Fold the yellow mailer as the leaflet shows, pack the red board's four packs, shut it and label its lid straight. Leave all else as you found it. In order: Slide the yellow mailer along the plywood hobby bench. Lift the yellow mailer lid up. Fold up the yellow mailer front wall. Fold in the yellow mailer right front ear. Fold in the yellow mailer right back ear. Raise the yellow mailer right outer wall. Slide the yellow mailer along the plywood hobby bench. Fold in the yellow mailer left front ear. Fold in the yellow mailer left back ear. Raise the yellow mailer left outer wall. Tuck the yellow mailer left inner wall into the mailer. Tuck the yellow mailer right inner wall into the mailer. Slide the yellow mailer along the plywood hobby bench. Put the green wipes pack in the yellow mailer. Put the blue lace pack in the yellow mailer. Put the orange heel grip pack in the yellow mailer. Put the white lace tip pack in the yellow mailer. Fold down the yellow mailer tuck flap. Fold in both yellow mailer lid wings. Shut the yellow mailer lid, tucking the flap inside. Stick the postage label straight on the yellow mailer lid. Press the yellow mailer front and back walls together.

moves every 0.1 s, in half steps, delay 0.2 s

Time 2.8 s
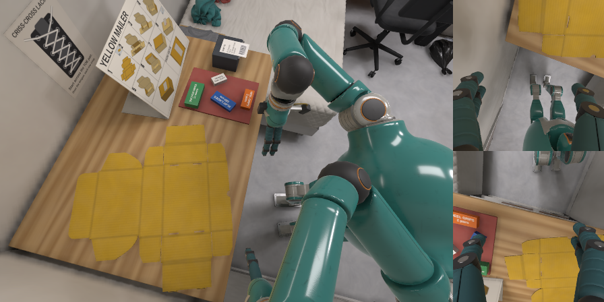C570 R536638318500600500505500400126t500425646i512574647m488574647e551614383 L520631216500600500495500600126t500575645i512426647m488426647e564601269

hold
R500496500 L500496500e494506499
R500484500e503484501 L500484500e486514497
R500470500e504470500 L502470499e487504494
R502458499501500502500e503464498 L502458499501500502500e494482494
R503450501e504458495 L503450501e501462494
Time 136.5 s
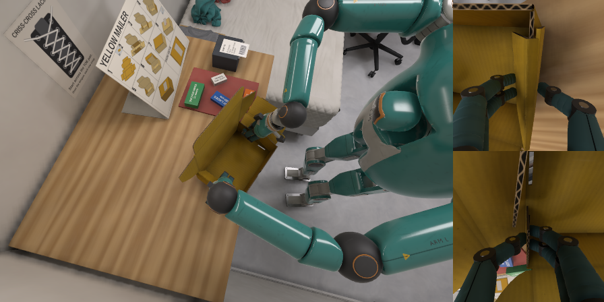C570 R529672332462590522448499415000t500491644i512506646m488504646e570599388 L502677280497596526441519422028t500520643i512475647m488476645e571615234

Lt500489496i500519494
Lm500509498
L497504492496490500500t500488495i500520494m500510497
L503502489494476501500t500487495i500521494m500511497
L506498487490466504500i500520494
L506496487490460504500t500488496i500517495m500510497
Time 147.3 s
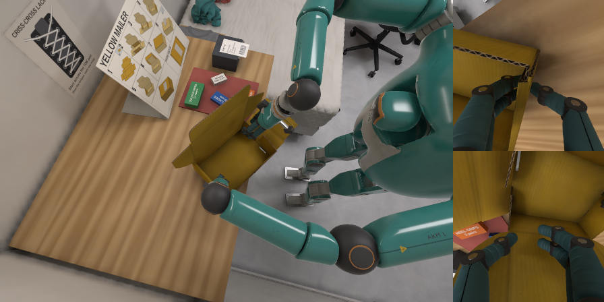C570 R526651326462592509453489413030t500475646i512522647m488521646e570588391 L499677279497597525439518423004t500509642i512491644m488486645e570613238

R474500455469488503500t500504499i500497500m500498500 L532504494500484500500
R471500454469488503500t500504499i500498500m500498500 L532504494500486500500
R473502453469486503500t500510497i500493498m500494498 L532506494501486497500
R473502453470486505500t500503501i500495500m500496501 L533506496501486497500
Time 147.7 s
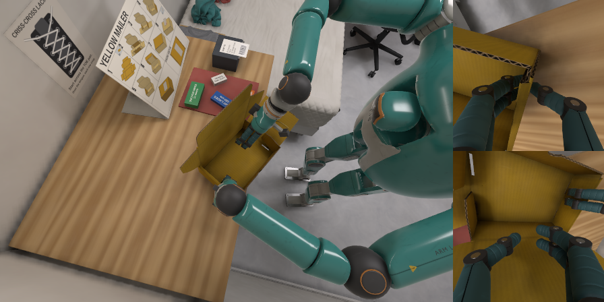C570 R520651315460590483462467414022t500480645i512519646m488519646e571592394 L506677278494597525448518416004t500509642i512491644m488486645e574615228

R473502453470486505500t500502502m500497501 L533506496499486498500
R475500452469486503500t500501502i500498501m500498501 L531506497500486500500
R474498450469486503500t500504500i500496500m500495500 L530506495502484499500
R474500450469488503500t500505500i500496500m500495500 L530504495501484497500
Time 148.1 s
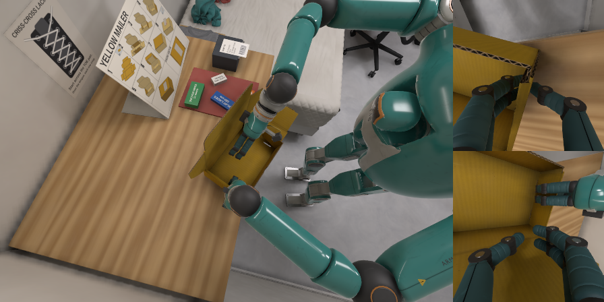C570 R515651304461583459472447420012t500485646i512514646m488515647e571599394 L513677277492597524457518411004t500509642i512491644m488486645e578616221

R476502454471488502500t500505500i500496500m500495500e503532486 L530504495499486498500
R486502474480492503500t500505500i500496500m500495500e502518492 L520504497t500484492i500522488
R495502492t500505500i500496500m500495500
Ri500495500m500495500
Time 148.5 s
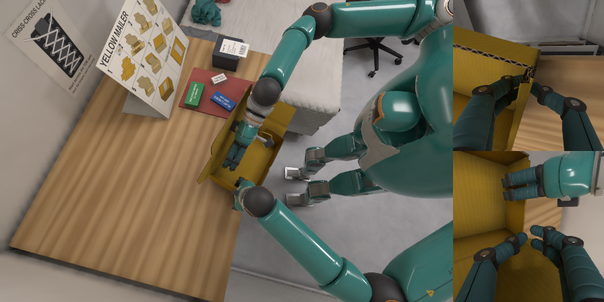C570 R509650293465571439480431431002t500491646i512510646m488510647e572607391 L519677276489597523467518407004t500509642i512491644m488486645e582617215

Rt500502499i500499499m500498499 Lt500486494i500520489m500510497
Rt500509496i500493497m500493497 Lt500485493i500521488m500511496
Rt500517491i500487494m500487494 Lt500484492i500522487
Rt500524485i500481491m500481490 Lm500512496
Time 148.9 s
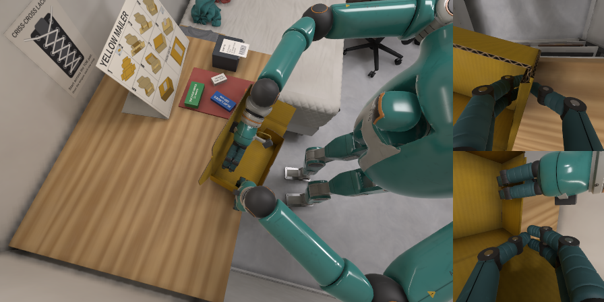C570 R509650293464570438481429432000t500495645i512506646m488505646e572607391 L519677276489597523467518407004t500509643i512491644m488486646e582616214

R502502499i500483491
hold
R500502500t500520487
hold
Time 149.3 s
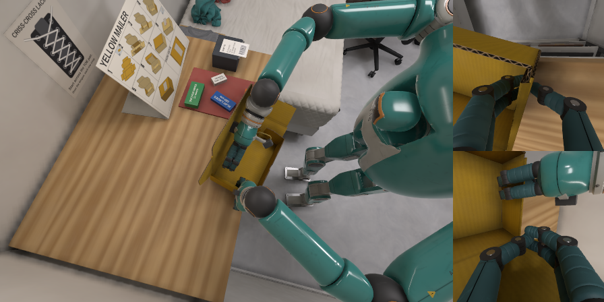C570 R509650293464570438481429432000t500500643i512503645m488502645e572607391 L519677276489597523467518407004t500509643i512491644m488486646e582616214

hold
R488520470500510500500
R477538441500518500500
R477544437500514500500
R478540453500508500500
R486538474
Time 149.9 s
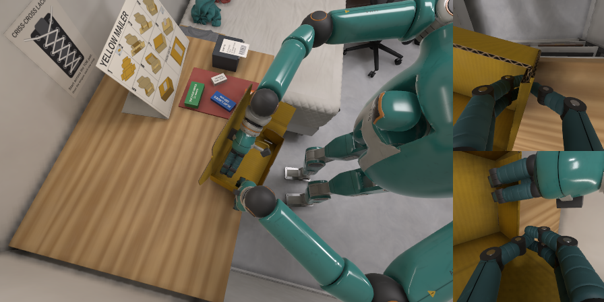C570 R507655287460570440476430433000t500500643i512503645m488502645e572609383 L519677276489597523467518407004t500509643i512491644m488486646e582616214

R493536488
R499532498
R503530505t500518488 Lt500487494i500520489m500509497
R504534507t500516490i500485493m500484492 Lt500491497i500517491m500505498
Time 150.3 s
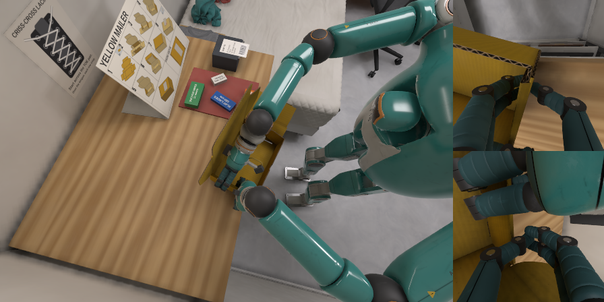C570 R503663280459570442474430434000t500501643i512503645m488502645e573613373 L519677276489597523467518407004t500509643i512491644m488486646e582616214

R504534507t500512492i500486493m500485492 L501506502t500494498i500512494m500503499
R505538504t500510493i500487493m500486493 L499506503t500498499i500504498m500501499
R505542504t500505496i500489495m500489495 L500506504t500500499i500499500m500499500
R505540504t500505496m500488494 Lt500502500i500498500m500498500
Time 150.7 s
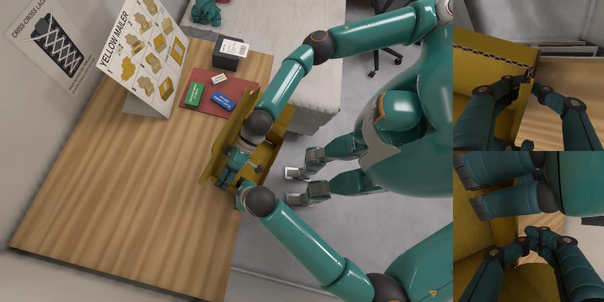C570 R504664281458569441474429435000t500506640i512503645m488502645e573614374 L519677276489597523467518407005t500510643i512491644m488486646e582616215

Rt500507495i500486494m500485493 Lt500502500i500497500m500497500
Rt500507495i500485493
Ri500486493m500485493 Li500498500
Rt500504497i500488495m500487494
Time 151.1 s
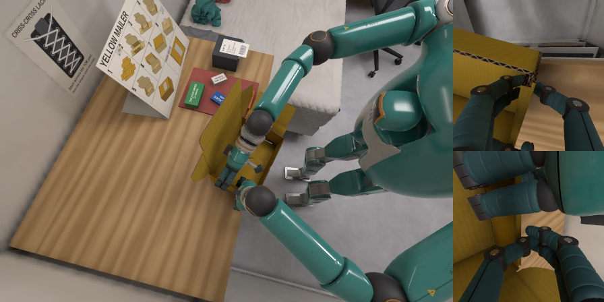C570 R504665281458569441474429434000t500508639i512504645m488503645e573615374 L520678277490597523467518407010t500513643i512489644m488484646e582617215

Rt500503498i500489495m500488495 Lt500499499
Rt500502498m500489495
Rt500500499i500491496m500490496
Rt500497501i500493498m500492497 Lt500498499
Rt500498500i500492497m500491497
Ri500492497
Rt500496501i500493497m500493497 Lt500497499
Rm500492497
Rt500499500i500491497m500490496
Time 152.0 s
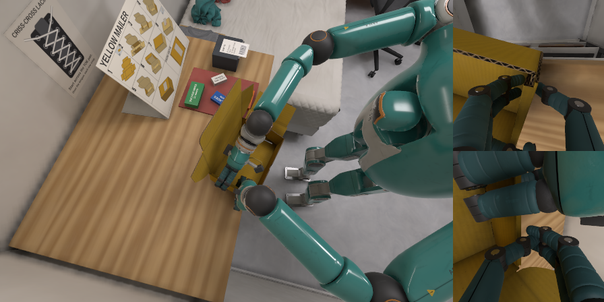C570 R504664281458569442475429434000t500508640i512505646m488504646e573615374 L520678277490597523467518407013t500515643i512487644m488482646e582617215

Rt500501499i500489496m500488495 Lt500497499
Rm500489495
Rt500498501i500492497m500491497
Rt500497501i500493497m500492497 Lt500497499
Rt500496502i500494498m500493498
Rt500494502i500495498m500494498
hold
Rm500494498 Lt500496499
Rt500498500i500492497m500491496
Rt500499500i500491497m500490496
Rt500501499i500490496m500489495
Ri500490496 Lt500497498
Rt500499500i500491496m500490496
Ri500492497m500491497
Rt500498501
Rm500492497
Rt500496502i500494498m500493497
Rt500493503i500496499m500495498
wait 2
Rt500494502i500495498
hold
Rt500496501i500493497m500493497
